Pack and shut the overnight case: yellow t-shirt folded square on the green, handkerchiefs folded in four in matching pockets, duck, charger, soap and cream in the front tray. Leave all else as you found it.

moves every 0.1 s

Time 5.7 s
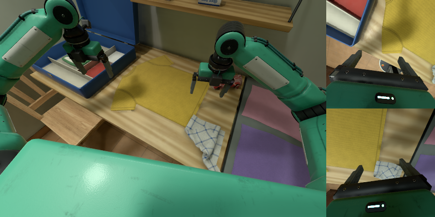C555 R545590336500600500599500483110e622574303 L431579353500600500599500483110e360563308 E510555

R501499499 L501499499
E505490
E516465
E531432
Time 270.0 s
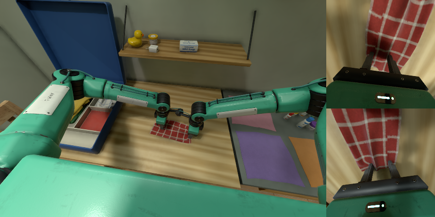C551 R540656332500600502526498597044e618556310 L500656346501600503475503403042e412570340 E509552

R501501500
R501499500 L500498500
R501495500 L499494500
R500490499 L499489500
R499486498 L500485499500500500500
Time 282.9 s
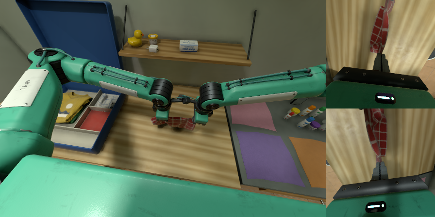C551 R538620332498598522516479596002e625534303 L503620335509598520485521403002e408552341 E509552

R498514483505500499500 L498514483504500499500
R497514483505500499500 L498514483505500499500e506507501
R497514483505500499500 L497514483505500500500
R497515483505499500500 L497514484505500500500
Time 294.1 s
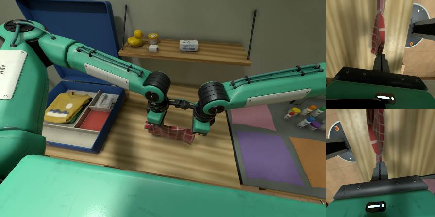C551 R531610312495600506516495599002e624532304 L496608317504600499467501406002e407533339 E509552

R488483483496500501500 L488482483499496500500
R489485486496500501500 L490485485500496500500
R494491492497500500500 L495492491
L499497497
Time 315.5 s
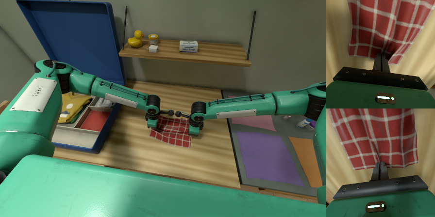C551 R539656332499600500519500598003e620560309 L487656342500600500482500402002e404561339 E509552

R501484499 L499484498
R501477499501499500495 L499477498
R501476497e502485499 L499475496
R501477496e502485499 L499475495500499499500e496485499
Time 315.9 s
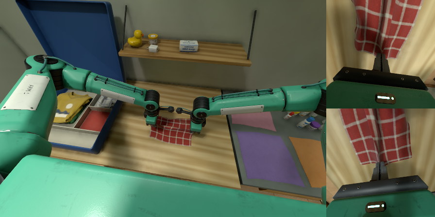C551 R540646331499600501518499598002e621554307 L487646341500600500482500402002e401556338 E509552

R500478495499499500500e502486499 L499477495
R499478494 L499477494500498500500
R499479493500498500500 L499478492
R499478492 L499479490
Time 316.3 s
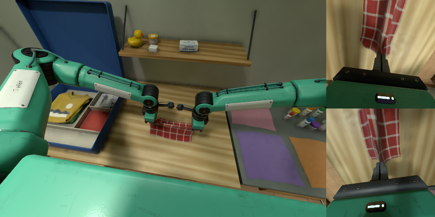C551 R540637329499600501516499599002e623548306 L486637338501600500484500401002e399550338 E509552

R498478492 L499479489500499500500
R498479491500499500500 L498479488
R498481489 L497480487
R498480487 L498479486
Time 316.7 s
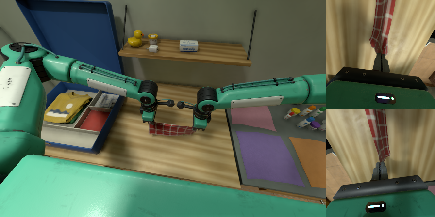C551 R539628325499600501515499599002e625543305 L486628333501600500485501401002e397546336 E509552

R498480485 L499480485
R498482487 L499483486
R498486489 L499487489e500491499
R498492493 L500493494
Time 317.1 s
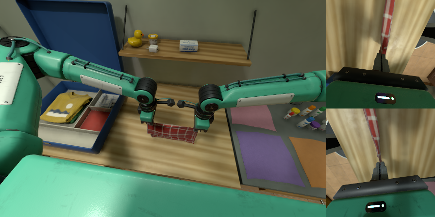C551 R538622320499600501515499599002e626540304 L485621328501600500485501401002e396542336 E509552

hold
L500499499
hold
hold
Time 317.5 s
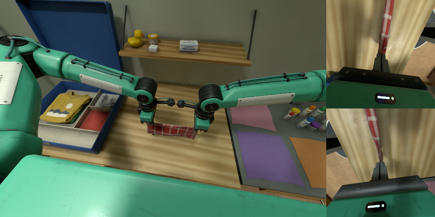C551 R538621320499600501515499599002e626539304 L485621328501600500485500401002e396541336 E509552

hold
hold
hold
hold
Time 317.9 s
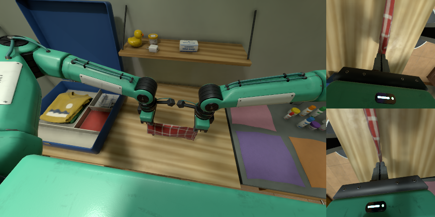C551 R538621320499600501515499599002e626539304 L485621328501600500485500401002e396541336 E509552

hold
hold
hold
hold
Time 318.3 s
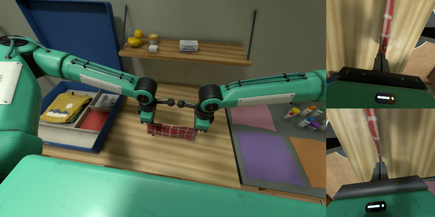C551 R538621320499600501515499599002e626539304 L485621328501600500485500401002e396541336 E509552

hold
hold
hold
hold
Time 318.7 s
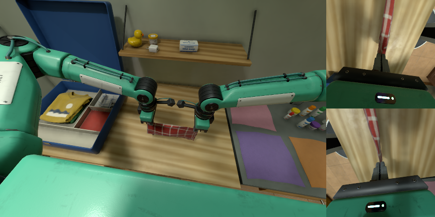C551 R538621320499600501515499599002e626539304 L485621328501600500485500401002e396541336 E509552

hold
hold
hold
R500501499 L500501499
